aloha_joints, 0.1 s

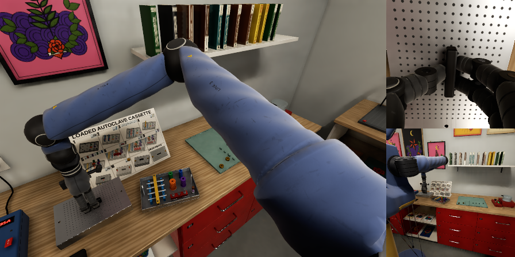R joints 100 3 -111 98 -69 10 -7, 667 163 104, -4 -1 -100, -98 -18 4, 8, tips 0 -16 176, 15 14 178, -15 14 177. Torso joints 782. Base. Camera 139 -38 753, 73 -34 -59, -42 -91 0
[1.748, 0.059, -1.935, 1.702, -1.207, 0.166, -0.114, 0.05, 0.000, -0.016, 0.176, 0.015, 0.014, 0.178, -0.015, 0.014, 0.177, 0.782, 0.000, 0.000, 0.000]

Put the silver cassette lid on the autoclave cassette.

[1.805, 0.114, -1.889, 1.756, -1.250, 0.214, -0.080, 0.00, 0.000, 0.010, 0.162, 0.015, -0.006, 0.168, -0.015, -0.005, 0.169, 0.782, 0.000, 0.000, 0.000]
